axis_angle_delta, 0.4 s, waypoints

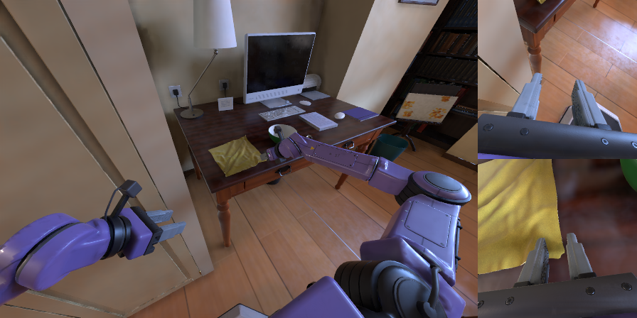R 592 -417 24, 69 2 -72, 4 -100 0, 28. L 385 19 119, 31 -64 -70, -90 -44 0, 44. Camera 126 -38 503, 68 -34 -65, -45 -89 0

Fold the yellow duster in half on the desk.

right position: 0.1 0.0 -0.7; rotation: 0.74 0.67 0.07 0.4; gripper: 0.9
